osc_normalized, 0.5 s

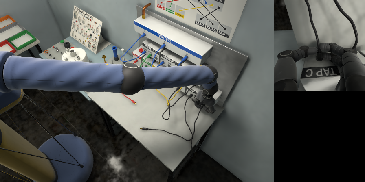R 951 -687 877, 17 8 -98, -3 100 7, 7, tips 0 -17 158, 15 8 159, -15 17 160. Base. Camera 253 -970 1961, 35 49 -80, 76 -64 -6

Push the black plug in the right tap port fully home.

[-0.009, -0.005, 0.008, 0.001, -0.006, 0.008, 1.00, 0.000, 0.000, 0.000, 0.000, 0.000, 0.000, 0.000, 0.000, 0.000, 0.000, 0.000, -0.001]
